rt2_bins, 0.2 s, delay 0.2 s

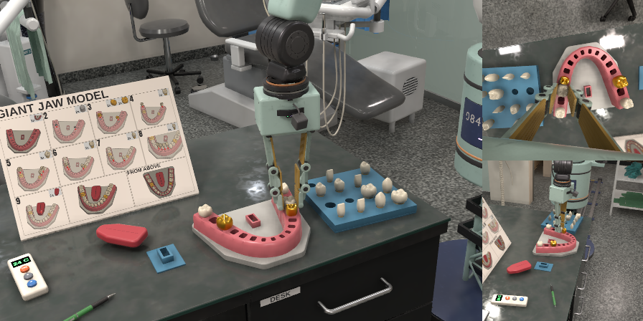R 740 69 74, 0 0 -100, 96 -29 0, 29. Base. Camera 1235 996 689, -35 -83 -45, -91 42 -6

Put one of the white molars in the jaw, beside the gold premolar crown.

0 128 128 128 128 128 128 191 128 128 128
